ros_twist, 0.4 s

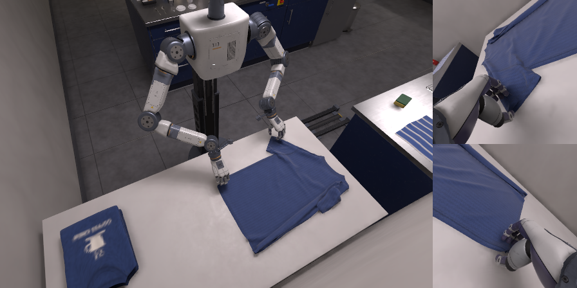R 475 -181 40, 0 0 -100, 100 0 0, 36, tips 15 21 125, 21 72 126, 4 72 125, -12 73 122, -28 75 109. L 369 237 39, 0 0 -100, -94 -34 0, 36, tips 15 -21 124, 21 -72 125, 4 -72 126, -13 -73 122, -27 -75 109. Base. Camera 996 -490 1183, -52 27 -81, 46 89 0

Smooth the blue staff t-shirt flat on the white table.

right_twist: {linear: {x: -0.002, y: 0.016, z: -0.039}, angular: {x: -0.01, y: 0.01, z: 0.01}}
right_gripper: {position: 0.036}
right_thumb: {thumb_x: 0.000, thumb_y: 0.000, thumb_z: 0.000}
right_index: {index_x: 0.000, index_y: 0.000, index_z: 0.000}
right_middle: {middle_x: 0.000, middle_y: 0.000, middle_z: 0.000}
right_ring: {ring_x: 0.000, ring_y: 0.000, ring_z: 0.000}
right_little: {little_x: 0.000, little_y: 0.000, little_z: 0.000}
left_twist: {linear: {x: 0.003, y: -0.004, z: -0.037}, angular: {x: 0.00, y: 0.00, z: 0.00}}
left_gripper: {position: 0.035}
left_thumb: {thumb_x: 0.000, thumb_y: 0.000, thumb_z: 0.000}
left_index: {index_x: 0.000, index_y: 0.000, index_z: 0.000}
left_middle: {middle_x: 0.000, middle_y: 0.000, middle_z: 0.000}
left_ring: {ring_x: 0.000, ring_y: 0.000, ring_z: 0.000}
left_little: {little_x: 0.000, little_y: 0.000, little_z: 0.000}
cmd_vel: {linear: {x: 0.000, y: 0.000}, angular: {z: 0.000}}
